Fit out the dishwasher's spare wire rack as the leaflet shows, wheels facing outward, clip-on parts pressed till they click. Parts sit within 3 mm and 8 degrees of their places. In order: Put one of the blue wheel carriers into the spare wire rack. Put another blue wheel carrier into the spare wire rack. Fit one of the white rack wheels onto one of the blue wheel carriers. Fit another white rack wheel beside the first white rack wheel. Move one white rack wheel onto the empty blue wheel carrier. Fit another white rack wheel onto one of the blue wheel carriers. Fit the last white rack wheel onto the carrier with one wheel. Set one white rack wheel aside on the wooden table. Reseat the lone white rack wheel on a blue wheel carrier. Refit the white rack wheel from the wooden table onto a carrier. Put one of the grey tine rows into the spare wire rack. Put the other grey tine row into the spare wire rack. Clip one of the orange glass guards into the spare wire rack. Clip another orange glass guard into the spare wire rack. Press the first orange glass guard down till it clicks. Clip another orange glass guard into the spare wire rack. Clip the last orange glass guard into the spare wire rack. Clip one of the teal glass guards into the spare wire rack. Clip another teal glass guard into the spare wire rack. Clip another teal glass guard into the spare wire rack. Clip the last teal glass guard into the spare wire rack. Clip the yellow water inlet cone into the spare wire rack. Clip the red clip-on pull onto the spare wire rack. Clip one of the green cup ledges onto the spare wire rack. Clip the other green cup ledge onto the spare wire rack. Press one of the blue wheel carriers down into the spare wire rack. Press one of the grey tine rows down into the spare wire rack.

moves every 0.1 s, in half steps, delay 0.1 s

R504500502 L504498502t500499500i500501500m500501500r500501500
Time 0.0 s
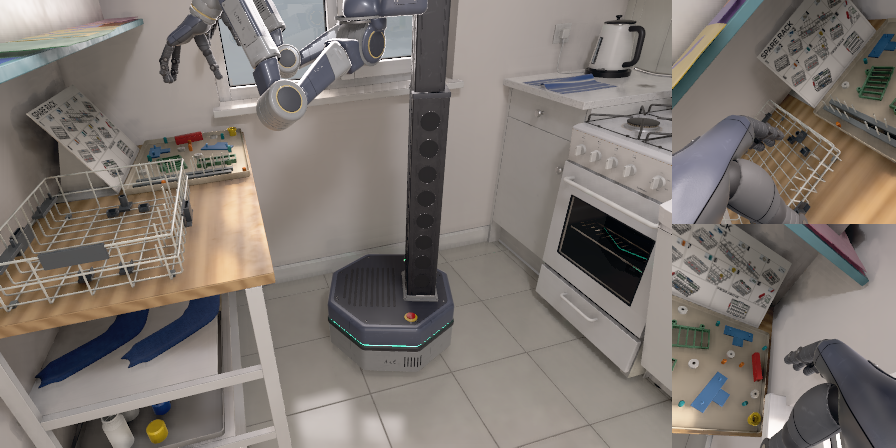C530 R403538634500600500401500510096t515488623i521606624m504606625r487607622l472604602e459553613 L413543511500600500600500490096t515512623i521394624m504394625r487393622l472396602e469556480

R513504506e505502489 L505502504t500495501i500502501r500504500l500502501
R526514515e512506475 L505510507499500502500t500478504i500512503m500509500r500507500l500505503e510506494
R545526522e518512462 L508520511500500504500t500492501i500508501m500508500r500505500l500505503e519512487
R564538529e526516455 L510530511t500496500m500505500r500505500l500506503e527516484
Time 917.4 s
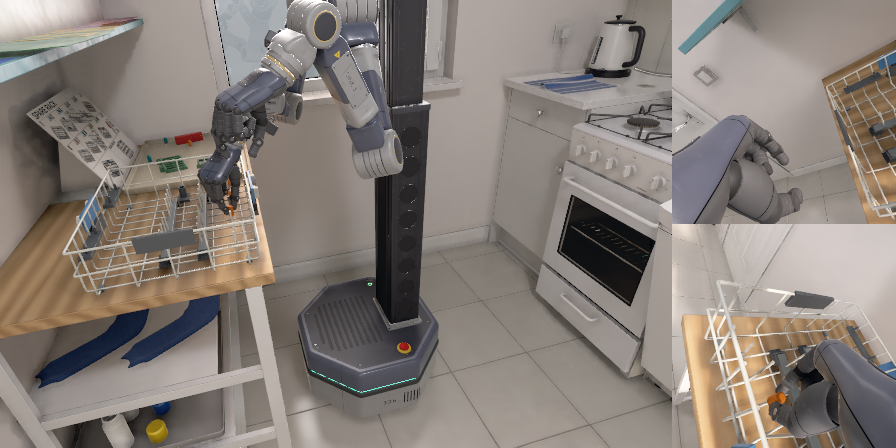C530 R433608460500600500448500415001t516536624i516559626m506545564r490543557l478542552e460576557 L457559415483599496586517548017t515476624i515431625m506457575r490459566l479460559e519578453

R503504504
hold
hold
hold
R501502503t501511496i502487495m500500501r500500501l500500501
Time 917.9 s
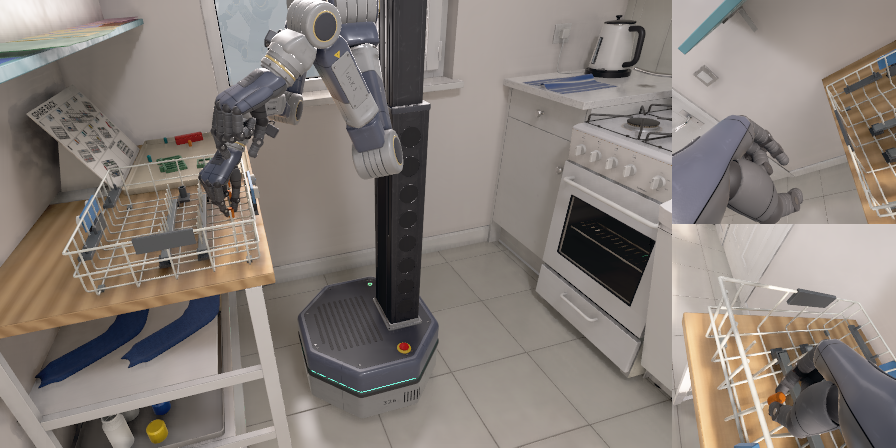C530 R434609460500600500448500415001t516536624i516559626m506545564r490543557l478542552e460576557 L457559415483599496586517548017t515476624i515431625m506457575r490459566l479460559e519578453

R502506501t502518494i503481492
R501508503m500500499r500500499l501500500
R501506503l500500499
R499506502
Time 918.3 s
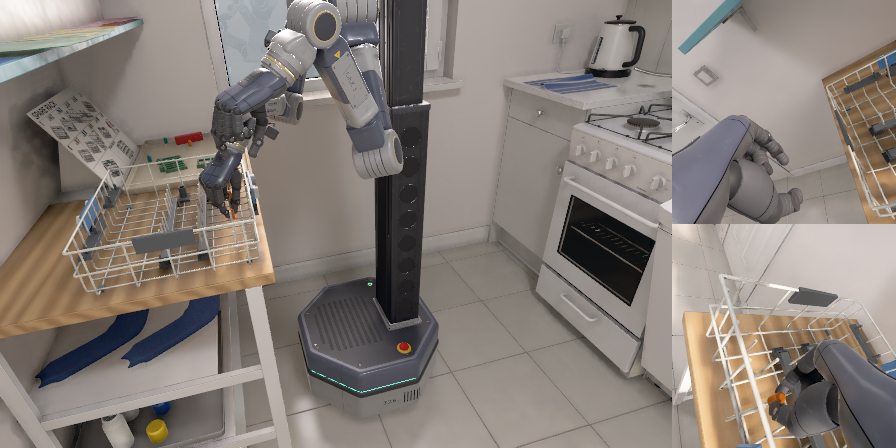C530 R434610459500600500448500415000t516536624i516558625m506545564r490543557l478542552e460577557 L457559415483599496586517548017t515476624i515431625m506457575r490459566l479460559e519578453

R501506503t502518493
R501508503
R503516504
R503520504
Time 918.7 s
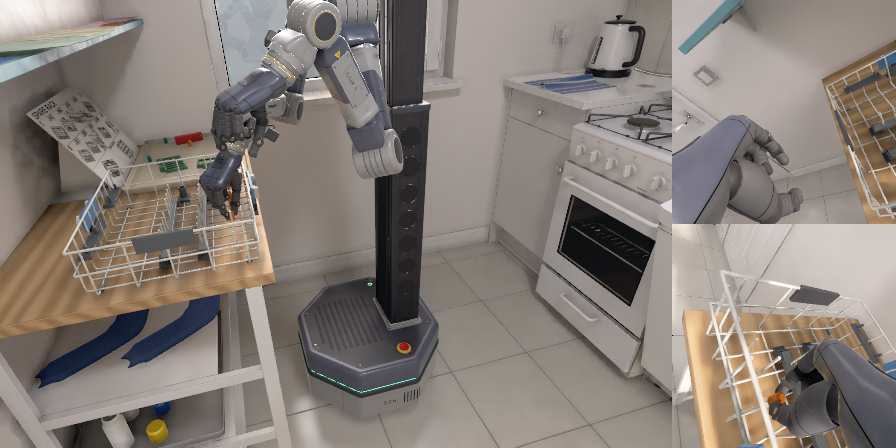C530 R433611459500600500448500415000t516536624i516557625m506545563r490543556l478542551e461577558 L457559415483598496586517548017t515476624i515431625m506457575r490459566l479460559e519578453

R503522504
hold
hold
R502514505
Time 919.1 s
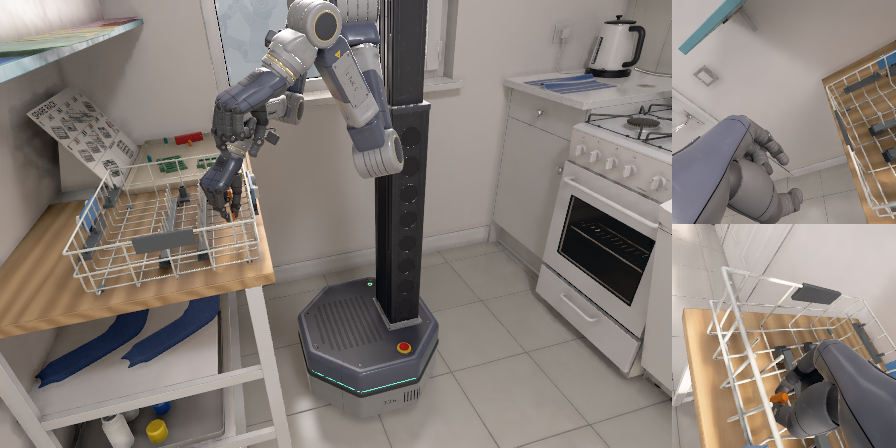C530 R433613459500600499448499415000t515536624i517557625m506545563r490543556l478542551e461577558 L457559416483598496586517548017t515476624i515431625m506457575r490459566l479460559e519578453

hold
Rt502518494i502486494
R502508505t502515495i502488496
R502502505t501513496i501490497
R503498504t501511497i501491497
R503494504t501510497i501491497
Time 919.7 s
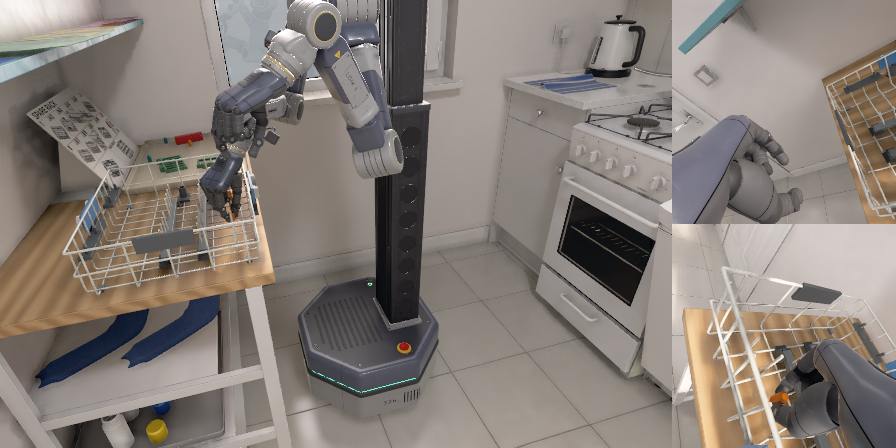C530 R433612459500600500448500415001t515536624i516557625m506545563r490543556l478542551e461577558 L457559415483599496586517548017t515476624i515431625m506457575r490459566l479460559e519578453

R503490504i501492497
R501488503t501509497
Ri501492498
R501490503t501508498
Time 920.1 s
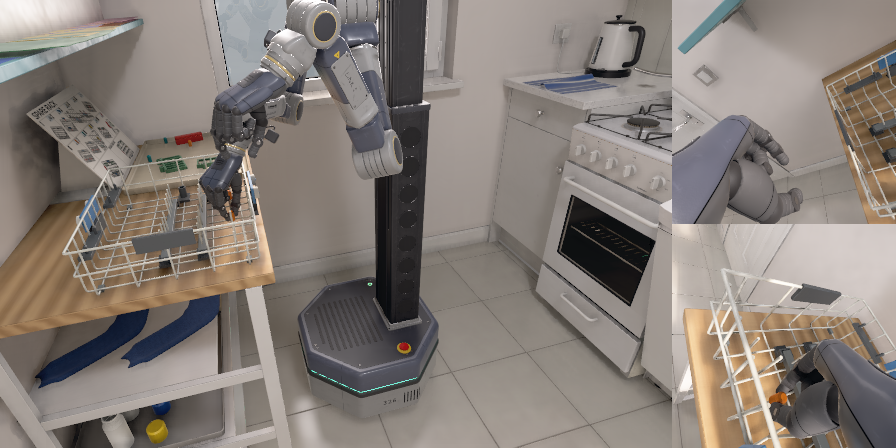C530 R434612459500600501448501415001t515536624i516558625m506545563r490543556l478542551e461577557 L457559415483599496586517548017t515476624i515431625m506457575r490459566l479460559e519578453

hold
hold
hold
hold
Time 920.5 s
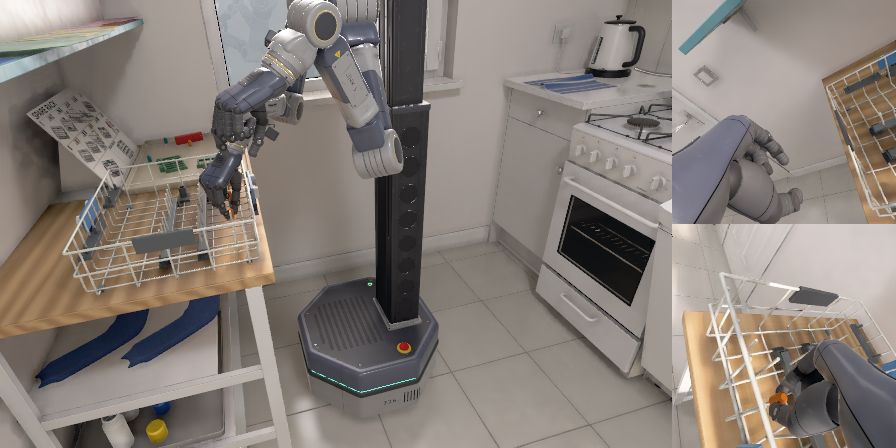C530 R433610459500600500448500415001t515536625i516558626m506545563r490543556l478542551e460577557 L457559415483598496586517548017t515476624i515431625m506457575r490459566l479460559e519578453

R501502503t501507498i501492497m500500501r500500501
R501502503l501500501
hold
hold
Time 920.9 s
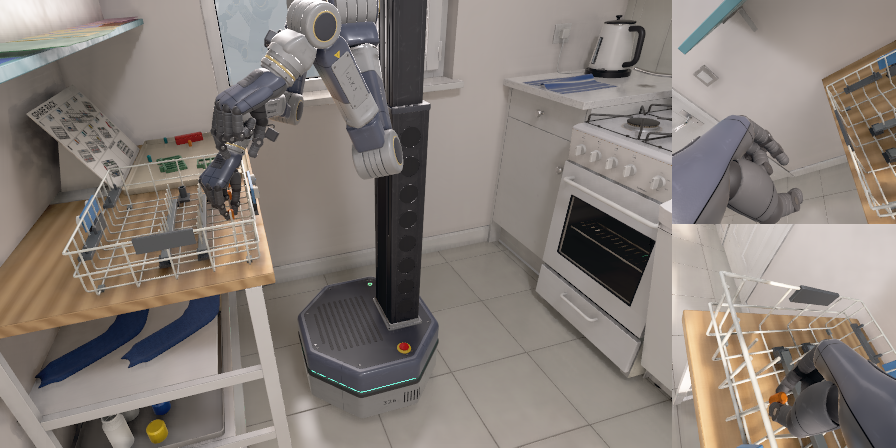C530 R433611459500600500448500415001t515536625i516558625m506545564r490542557l478542552e460577557 L457559415483599496586517548017t515476624i515431625m506457575r490459566l479460559e519578453

R502506501
R502510501t501505498i501494498
R501508503t500502500i500498500
Rt500499500i500501500
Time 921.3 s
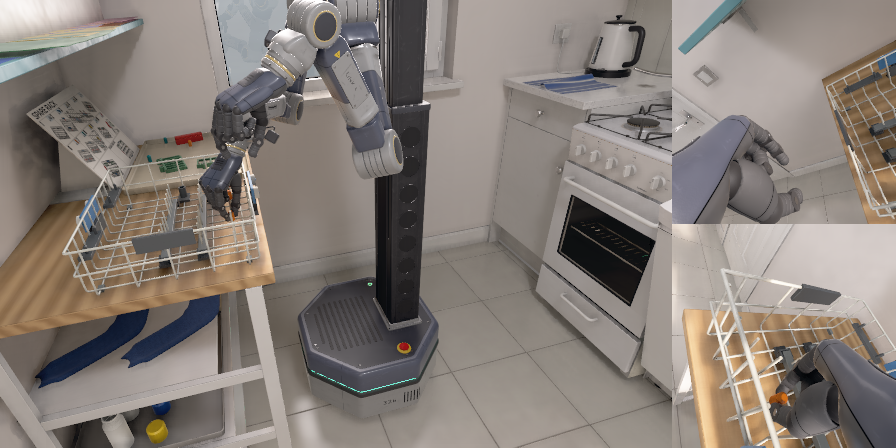C530 R433612459500600500448500415001t515535624i516558625m506545564r490543557l478542552e461577557 L457559415483599496586517548017t515476624i515431625m506457575r490459566l479460559e519578453

Rt500498500i500503500
Rt500497500i499504500
Rt500497500
Rt500497500m500499501r500499501l500499501
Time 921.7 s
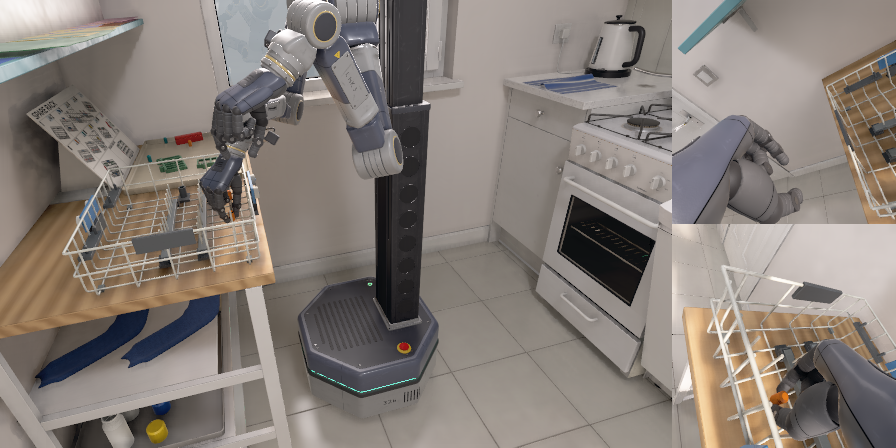C530 R433613459500600500448500415005t515532625i515562625m506545564r490543557l478542552e461577558 L457559415483599496586517548017t515476624i515431625m506457575r490459566l479460559e519578453

Rm500499505r500498504l500498504
R502496501m500500505r500499504l500500503
R502492501m500500503l500500503
R502488501t500506500i501495500m500500506r500499506l501499505
R501488503i501494500r500499505
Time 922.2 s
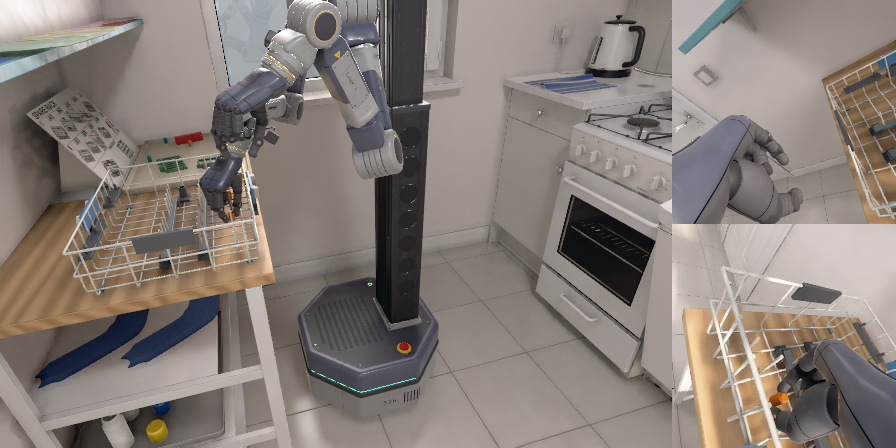C530 R433612459500600500448500415008t515530625i515563626m507544569r490541561l478541556e461577557 L457559415483599496586517548017t515476624i515431625m506457575r490459566l479460559e519578453

Rt500506500i501494500
Rt500501500i501494500
Rt500505498i500495498l500500499
Rt500509497i501492497m500500497r500500497l500500497
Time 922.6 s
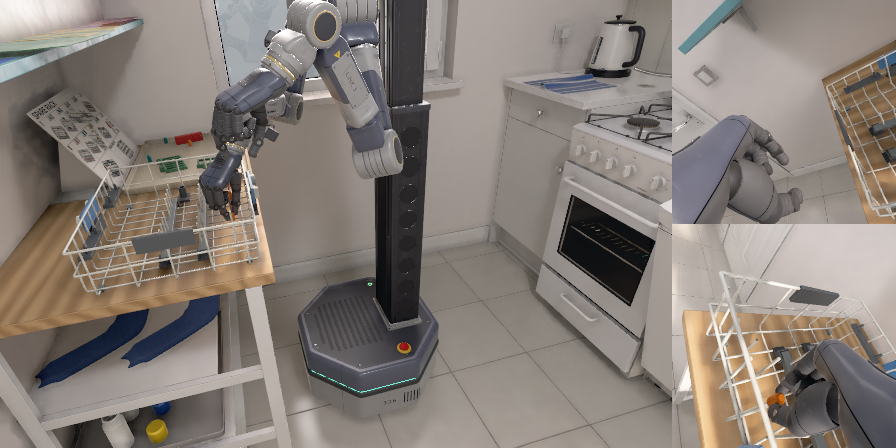C530 R433611459500600500448500415002t515534625i516559627m507544574r490540566l479539560e460577557 L457559415483599496586517548017t515476624i515431625m506457575r490459566l479460559e519578453

hold
Rt501510497i502491497m500500497r500500497l501500497
Rm500500497r500500497l501501497
Ri501491497m500500497
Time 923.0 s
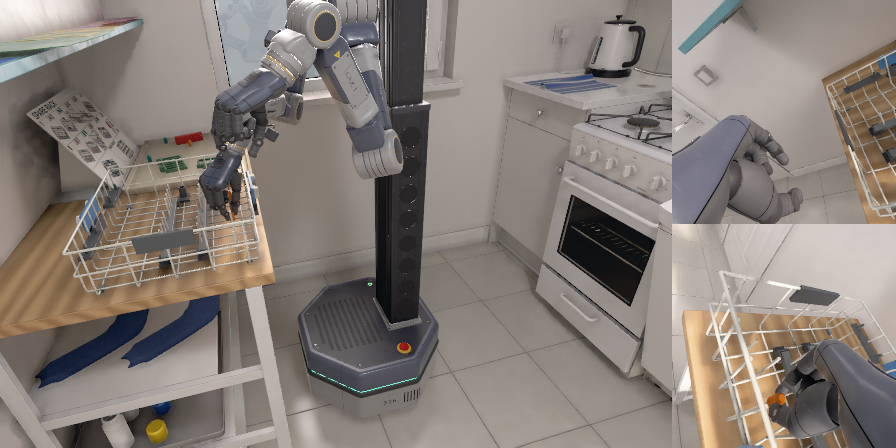C530 R433611459500600500448500415001t515535625i516558626m507544571r490540563l479539557e460577557 L457559415483599496586517548017t515476624i515431625m506457575r490459566l479460559e519578453

Rm500500497r500500497l500500498
R502496501m500500497r500501497l500500498
R502494501
Rm500500497l500501499
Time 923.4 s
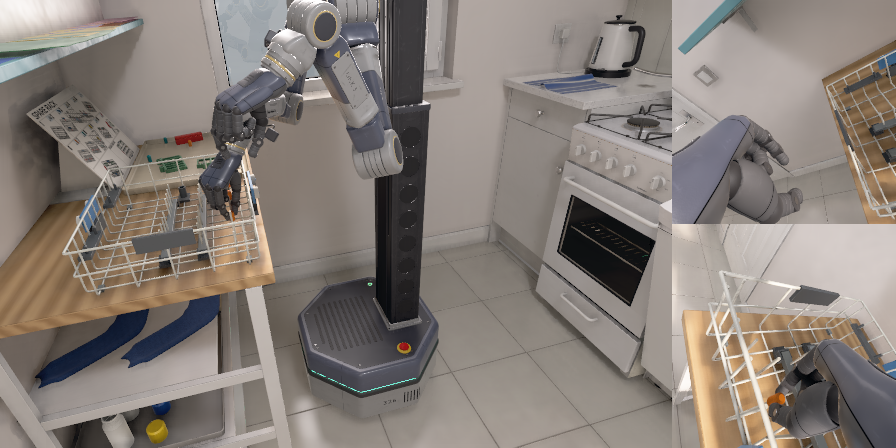C530 R433611459500600500448500415001t515535625i516557626m507544567r490540560l479540554e460577557 L457559415483599496586517548017t515476624i515431625m506457575r490459566l479460559e519578453

hold
Rr500501499l500501499
hold
Rt501516495i502485495m500500501
R501496503t502525491i504477490
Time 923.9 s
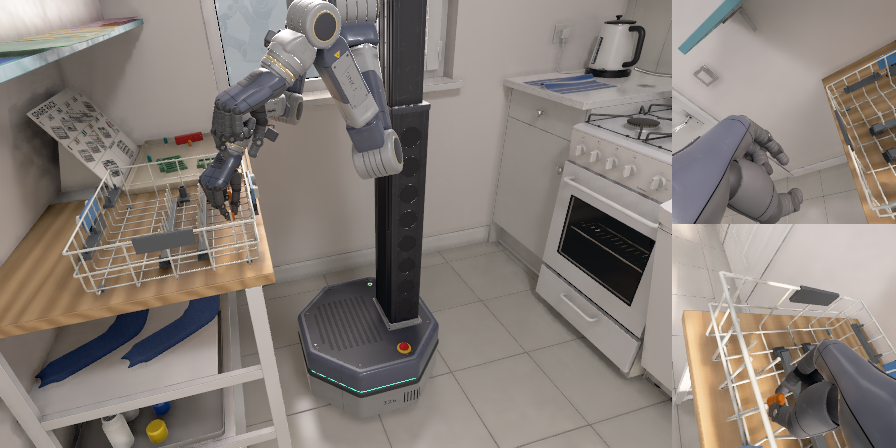C530 R433611459500600500448500415001t515535625i516557626m507544564r490542558l479541552e460577557 L457559415483599496586517548017t515476624i515431625m506457575r490459566l479460559e519578453

Rt503529488i505473487m500501500r500501499
R501498503i505473487m500501498
R504504502l500501499
R503510504r499501499
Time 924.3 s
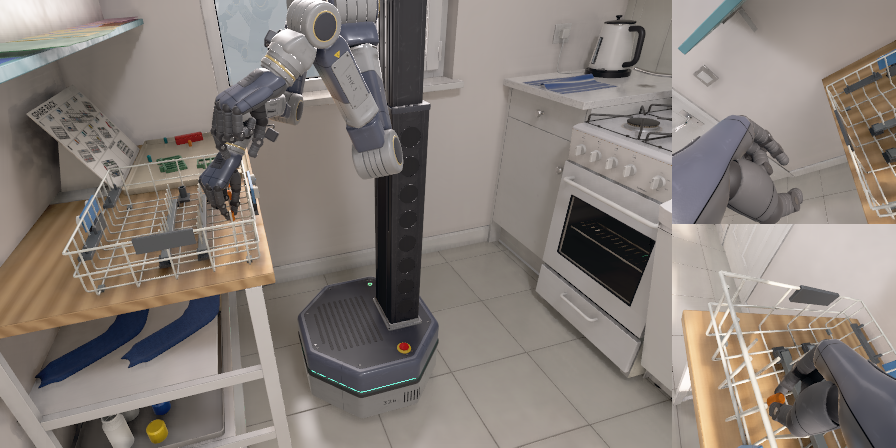C530 R433611459500600500448500415000t515536625i517557626m507545564r490543557l479541552e460577557 L457559415483599496586517548017t515476624i515431625m506457575r490459566l479460559e519578453

R503518504t504528488
R503524504
R503526504
R502526505
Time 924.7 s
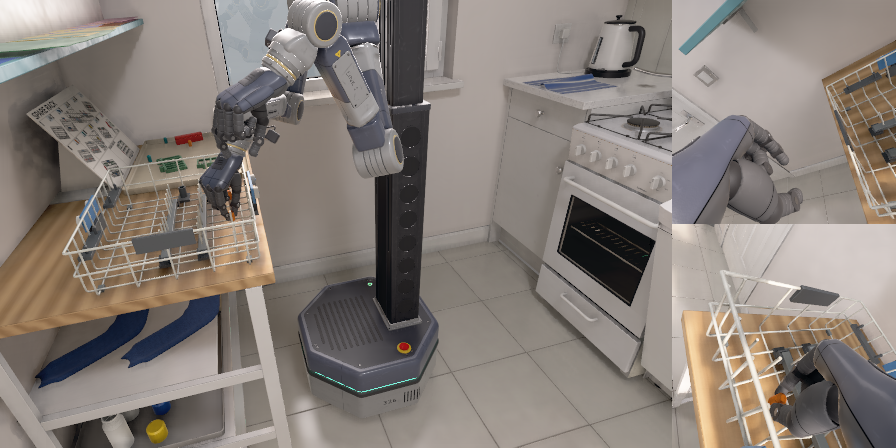C530 R433612459500600499448499415000t514536625i516556625m507545563r489543556l478542551e461577558 L457559416483598496586517548017t515476624i515431625m506457575r490459566l479460559e519578453

hold
hold
hold
R504512506t505524491i503480492r500500499
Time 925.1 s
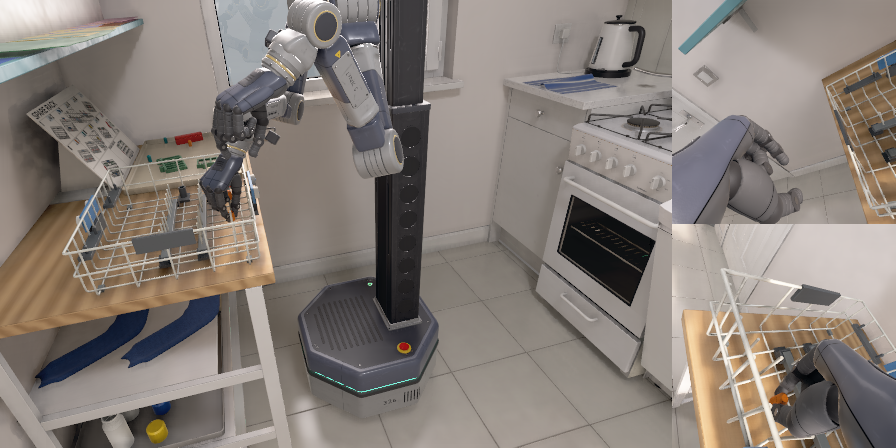C530 R433612459500600499448499415000t514535625i516555625m507545563r489543556l478542551e461577558 L457559416483598496586517548017t515476624i515431625m506457575r490459566l479460559e519578453

R504506506t505520493i503484494
R503500504t505517494i501486494
R505496503t503515495i498487495
R505490503t504514496i499489496
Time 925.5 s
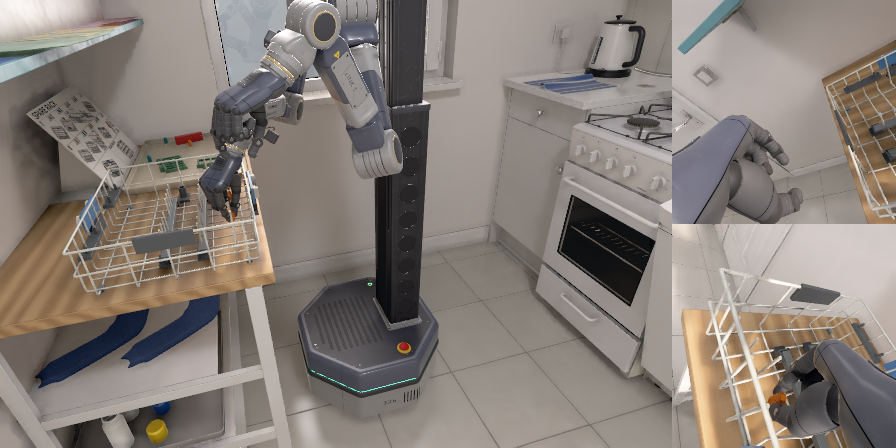C530 R433612459500600500448500415000t515535625i518556626m507545563r490543556l478542551e461577557 L456559415483599496586517548017t515476624i515431625m506457575r490459566l479460559e519578453

R503488504t504513496i500490496
R501488503t505511497
Rt503511497i502490497
Rt502510497
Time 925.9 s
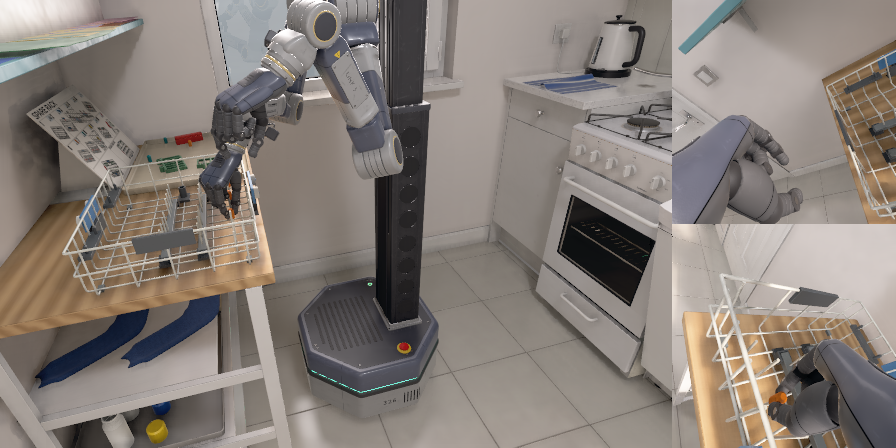C530 R434610459500600500448500415001t517536625i516558626m507545563r490543556l478542551e460577557 L457559415483599496586517548017t515476624i515431625m506457575r490459566l479460559e519578453

Rt501510497i502491497
hold
Ri501491497r500500501
R503500504
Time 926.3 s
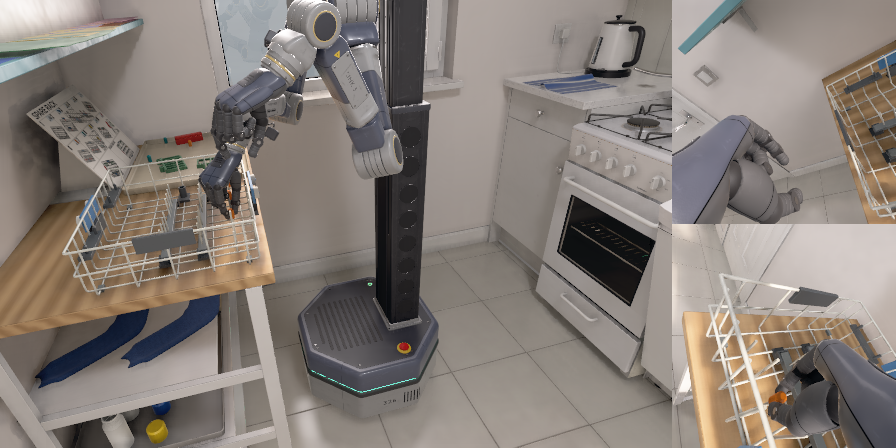C530 R434610459500600500448500415001t516536625i517558626m507545563r490543556l478542551e460576557 L457559415483599496586517548017t515476624i515431625m506457575r490459566l479460559e519578453

Rt501509497m500500501l500499501
R501500503
hold
Rl501500500
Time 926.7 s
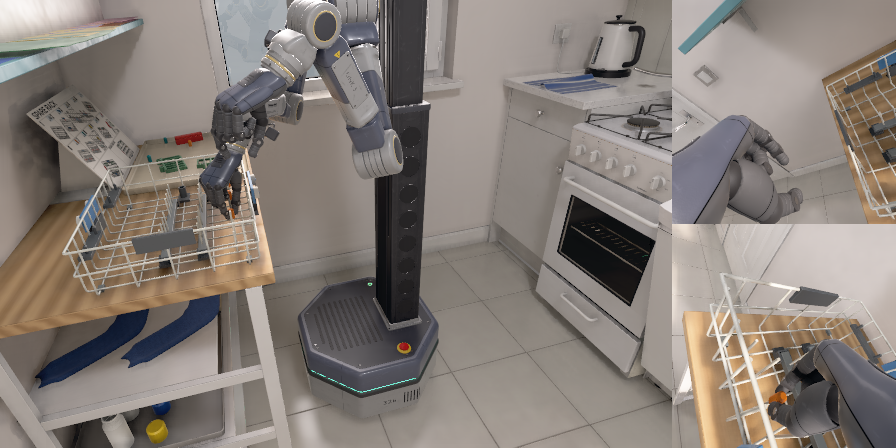C530 R434610459500600500448500415001t516536625i516558626m507545564r490543557l478541552e460577557 L457559415483599496586517548017t515476624i515431625m506457575r490459566l479460559e519578453

hold
R501494503t500508498
R504486502i501491497
R504480502m500499501r500499501l500500501
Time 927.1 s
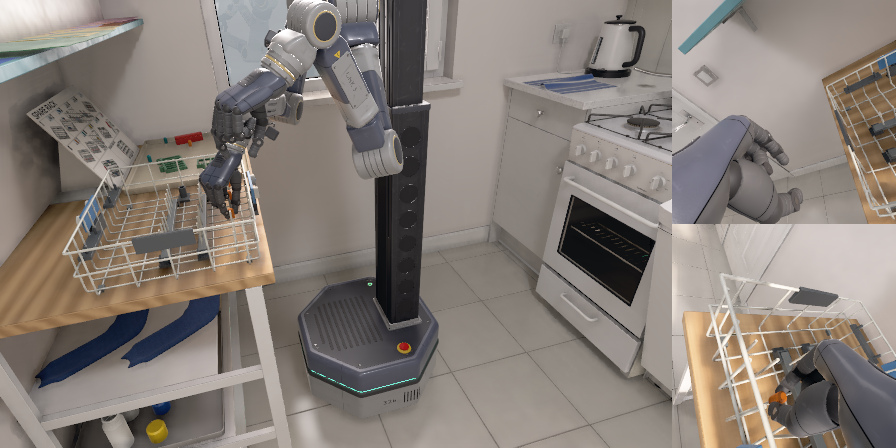C530 R434610459500600500448500415001t516536625i516558626m507545564r490543557l478541552e460577557 L457559415483599496586517548017t515476624i515431625m506457575r490459566l479460559e519578453

R503478504t501508498
R501478503i501492498
R501482503
R501486503m500500501
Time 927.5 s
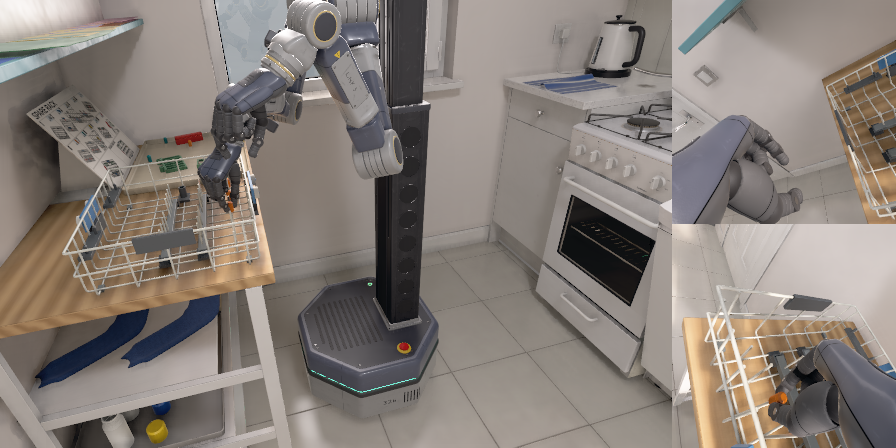C530 R434605459500600500448500415001t516535625i516558626m507544565r490542558l478541553e460576556 L457559415483599496586517548017t515476624i515431625m506457575r490459566l479460559e519578453

hold
hold
hold
R502506501
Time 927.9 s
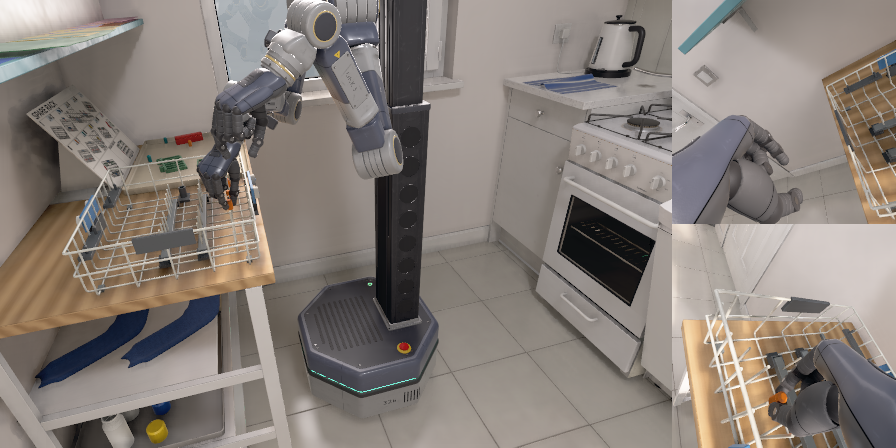C530 R434604459500600500448500415000t516536625i516558626m507544566r490542558l478541553e460576556 L457559415483599496586517548017t515476624i515431625m506457575r490459566l479460559e519578453

R502512501
R501516503
R501516503
R501514503
